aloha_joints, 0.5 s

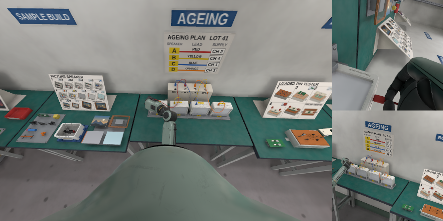R joints 5 2 111 53 -55 -121, 668 94 923, 93 0 -37, 4 99 10, 0, tips 21 47 127, 25 61 130, 8 54 75, -13 52 68. Torso joints 605. Base. Camera 100 -1 1575, 58 -1 -81, -2 -100 0
[0.080, 0.033, 1.941, 0.923, -0.969, -2.108, 0.00, 0.021, 0.047, 0.127, 0.025, 0.061, 0.130, 0.008, 0.054, 0.075, -0.013, 0.052, 0.068, 0.605, 0.000, 0.000, 0.000]

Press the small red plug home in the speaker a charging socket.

[0.080, 0.034, 1.950, 0.913, -0.979, -2.098, 0.20, 0.022, 0.026, 0.130, 0.022, 0.086, 0.130, 0.008, 0.053, 0.085, -0.013, 0.049, 0.080, 0.605, 0.000, 0.000, 0.000]
